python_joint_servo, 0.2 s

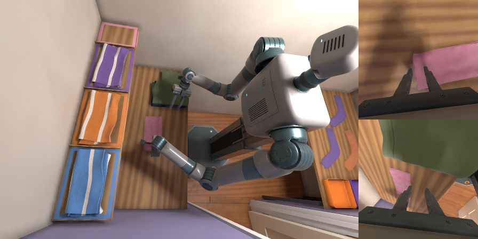R joints -8 2 9 118 39 -98 87, 428 -159 107, 23 56 -80, -96 1 -27, 44. L joints 21 13 -36 87 23 -89 35, 562 119 20, 10 -7 -99, 0 -100 7, 39. Torso joints 939. Base. Camera 584 338 1202, -16 -35 -92, -98 -1 17
right.servo_j([-0.137, 0.029, 0.160, 2.063, 0.684, -1.711, 1.519])
right.gripper.move(0.044)
left.servo_j([0.369, 0.230, -0.635, 1.512, 0.396, -1.553, 0.605])
left.gripper.move(0.039)
torso.move(0.939)
base.move(0.000, 0.000, 0.000)

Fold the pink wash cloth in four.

left.servo_j([0.368, 0.228, -0.637, 1.502, 0.393, -1.543, 0.603])
base.move(0.000, 0.000, -0.001)
